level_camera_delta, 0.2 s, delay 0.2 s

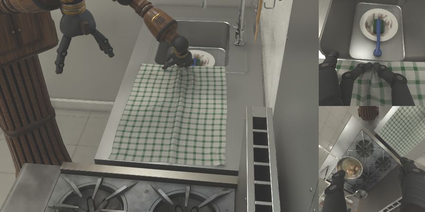R -237 642 984, 0 100 0, 80 0 60, 126, tips 0 -75 145, 23 74 147, 0 74 147, -23 74 147. L 66 1191 1732, 8 84 54, 99 1 -15, 0, tips 0 12 144, 23 -83 143, 0 -6 145, -23 -95 135. Camera 1225, -3 64 77, 100 4 0

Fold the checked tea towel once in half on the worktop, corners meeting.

R501500500500500500500 L499485497503499501500t500481490i500504501m500526484r500507505
